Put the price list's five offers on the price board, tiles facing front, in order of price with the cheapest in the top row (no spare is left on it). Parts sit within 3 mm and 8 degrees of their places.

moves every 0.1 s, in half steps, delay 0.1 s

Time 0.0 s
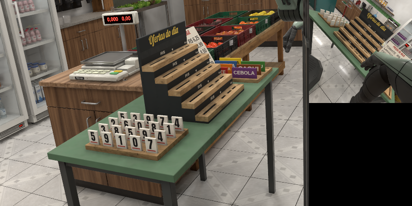C518 R649600679500600499404500528115t519487648i527625649m505626650r484626645e619546615

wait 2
Ri501500500m501500500r500488501
Ri502500500m502500500r500451492
Ri503500500m502500500r502430465
Rm502500500r503441438
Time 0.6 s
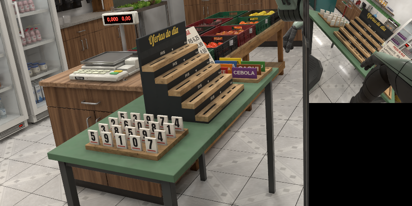C518 R649600679500600499404500528115t519487648i529625649m507626650r483575635e619546615

Rr504473445
hold
Rr500500491
Ri500499500
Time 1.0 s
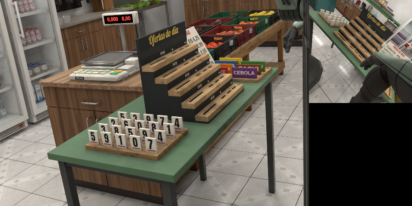C518 R649600679500600499404500528115t519487647i530625649m508626650r487548580e619546615

R492500501t500504501i500494501m500496500
R478498502500502500500t500507501i500491501m500493500
R462498504500504500500t500510501i500489500m500490500
R448496505500504500500t500510500i500490500m500490500
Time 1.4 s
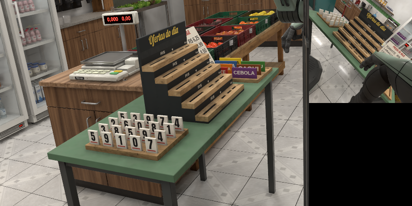C518 R644599679500600499404500529103t520494649i530615650m508619650r487548580e615548614

R432496507500506500500t500510500i500490500m500489500
R418496508500508500500t500510500i500490500m500489500
R412496507500508500500t500511500i500489500m500489500
R408494507500508502500t500511500i500489500m500489500
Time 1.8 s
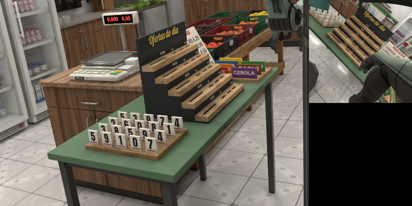C518 R628598681501600499406501534077t520507649i530601650m508605650r487548580e604555609

R408492509500508502500t500511500i500489500m500489500
R410492509500508502500t500510500i500489500m500489500
R410492509500508502500t500510500i500489500m500489500
R410494509500508502500t500509500i501493500m500489500
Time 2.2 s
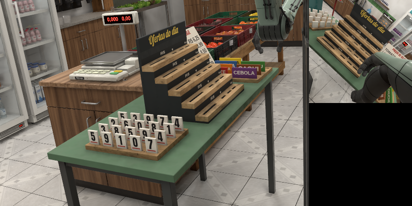C518 R608597683501600499408501540049t520520649i530587650m508590650r487548580e594560604

R409494511502508502500t500509500i500495500m500495500
R408496509502508502500t500508500i500496500m500495500
R410496509500508502500t500503500m500496500
R413496511500508502500i500499500m500499500
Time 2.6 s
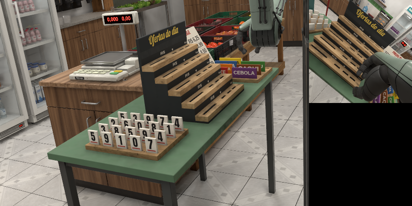C518 R588595685501600499411501546033t520530649i530581650m508582650r487548580e585563600

R421498512500506502500t500508498i500495499m500496499r500500499
R433498511500506502500t500502500i500499500m500499500r500501500
R446496507502506502500t500504499i500498499m500497499
R460496504t500498501i500502500m500501500r500500501
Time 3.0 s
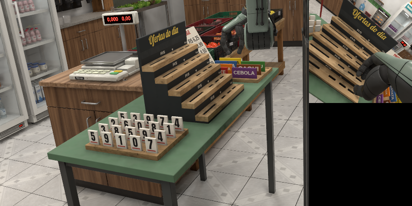C518 R572595687500600499414501550027t520533648i530579650m508580650r487549579e580564597

R476496502
R490498501500502500500
hold
hold
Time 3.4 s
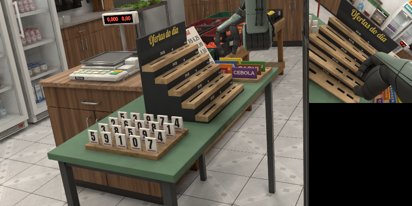C518 R569594688500600499414501551030t520532649i530580650m508581649r487548580e579564597

R491498493
R478496484500504500500
R465496475500508500500
R453494469500510500500
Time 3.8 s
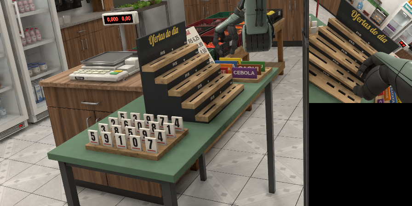C518 R565594685500600499416501554030t520532649i530580650m508581649r487548580e578565593

R440492460500512502500
R431492455500514502500
R429492453500516500500
R429492453500516500500
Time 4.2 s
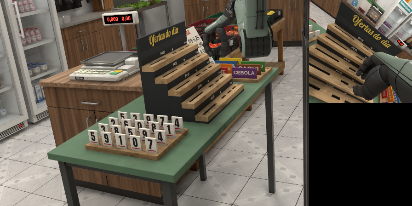C518 R550592675500600499422501563030t520532649i530580650m508581649r487548580e574567581

R429494453500516502500
R429494453500514502500
R429494453500514500500
R429494451500514500500
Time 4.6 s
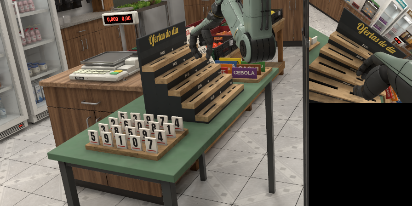C518 R535590665501600499430501571030t520532649i530580650m508581649r487548580e574568569

R428492449500516502500
R429490451500516502500
R429490451500514502500
R431492453500514502500
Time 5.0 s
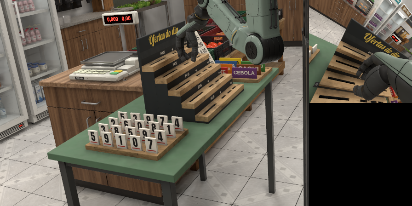C518 R519589654500600500439501579030t520532649i530580650m508581649r487548580e577567564

R440492460500512502500
R448494465498510502500
R461494472498508502500
R472496479500506502500
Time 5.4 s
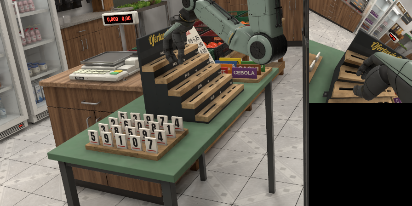C518 R508587646500600500446500584030t520532649i530580650m508581649r487548580e579567565

R483498490
hold
R500500500
hold
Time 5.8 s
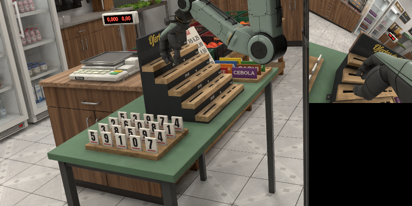C518 R506587644499600500447500585030t520532649i530580650m508581649r487548580e579567565

hold
R495500490498502500500
R488504479498506500500
R481508468500512500500
R473510456500514502500
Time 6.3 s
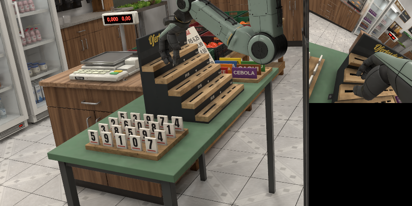C518 R504587642499600499450500587030t520532649i530580650m508581649r487548580e580567565

R466512443498516502500
R461516434498520502500
R461516432498522504500
R463516431498522504500
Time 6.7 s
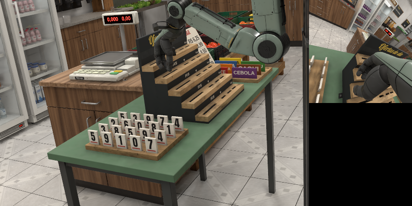C518 R496590629497600499463500593030t520532649i530580650m508581649r487548580e583567567

R465514429498520504500
R470516425497520506500
R478518422497518506500
R484518421497518506500
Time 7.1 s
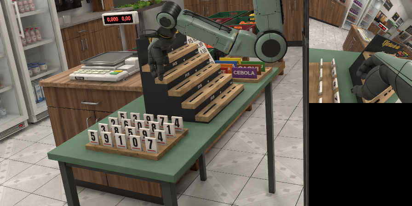C518 R489594612493600500479499598030t520532649i530580650m508581649r487548580e583567570

R488518421497516508500
R494518422495514511500
R500520420495514511500
R506522419497512510500
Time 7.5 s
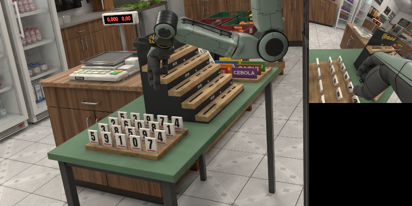C518 R487597595486599500491498600030t520532649i530580650m508581649r487548580e583567573

R510524419497512510500
R512522418497512510500
R510522421497512510500
R508522423495512511500
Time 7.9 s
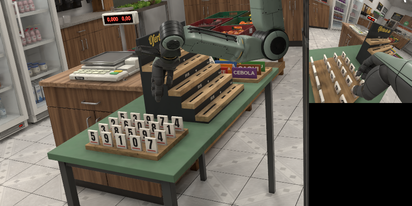C518 R489602577477597503501497600030t520532649i530580650m508581649r487548580e582567575

R509520429495510509500
R508516439497508506500
R505512453496506504500
R503510466496504504500
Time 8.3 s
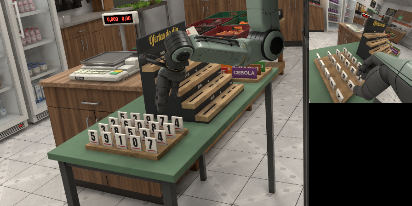C518 R490606562470595504509499600030t520532649i530580650m508581649r487548580e579568575

R502506482
hold
R500500500498500498500
hold
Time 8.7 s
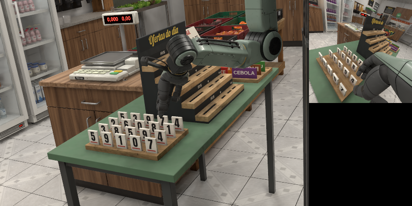C518 R490607559468595503510500599030t520532649i530580650m508581649r487548580e578568575

hold
R494504503500502498500
R486510505500504496500
R477514506499506494500
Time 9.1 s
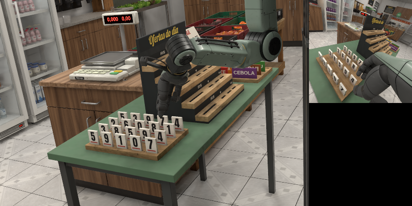C518 R490607559470595503511500599030t520532649i530580650m508581649r487548580e576568573

R469518509499508492500
R461526512497510490500
R457530512497510488500
R453532513499512486500
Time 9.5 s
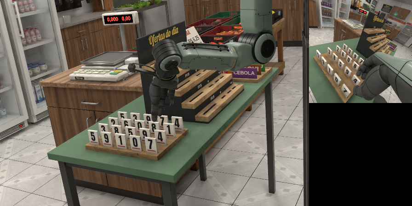C518 R482613562476597503518501598030t520532649i530580650m508581649r487548580e567568568

R453534515497514486500
R453534515497518488500
R457532516497520488500
R463526516495522486500
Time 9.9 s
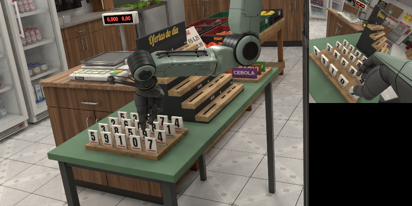C518 R473620565487599504530500595030t520532649i530580650m508581649r487548580e552565563

R470524517495524488500
R475522515495522490500
R479518512495518492500
R485514510497514494500
